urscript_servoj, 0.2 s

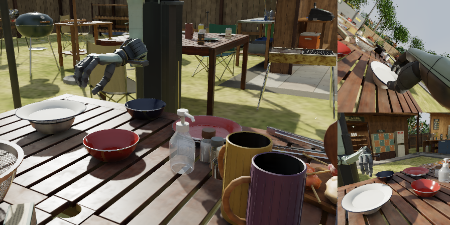R joints -35 -8 115 -59 -59 58, 576 142 128, 59 -15 -79, 76 -20 61, 36, tips 19 29 148, 27 83 150, 5 84 150, -16 85 146. Torso joints 580. Camera 1464 970 421, -83 -47 -31, -50 87 0
servoj([-0.6130, -0.1345, 2.0142, -1.0343, -1.0313, 1.0184])
rq_move(175)
set_thumb([0.019, 0.029, 0.148])
set_index([0.027, 0.083, 0.150])
set_middle([0.005, 0.084, 0.150])
set_ring([-0.016, 0.085, 0.146])
set_torso([0.580])

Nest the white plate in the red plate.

servoj([-0.6070, -0.1356, 1.9916, -1.0785, -1.0227, 1.0590])
